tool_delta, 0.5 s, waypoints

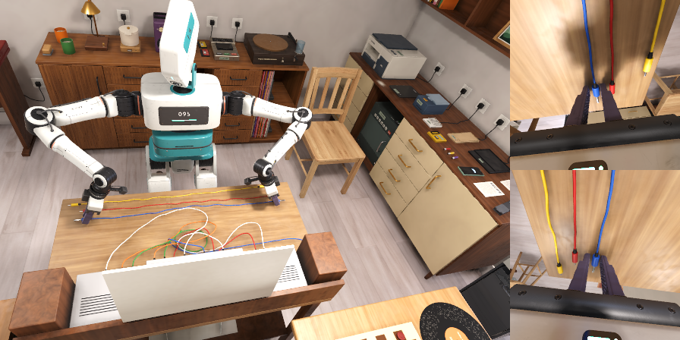R -510 1135 731, -41 90 -10, 23 0 -97, 22. L 280 1135 918, 41 91 10, -24 0 97, 23. Base. Camera 1151, 11 71 69, 99 -16 0

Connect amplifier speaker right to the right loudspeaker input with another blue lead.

R502501502500500500478 L501500502500500500477 B500500500
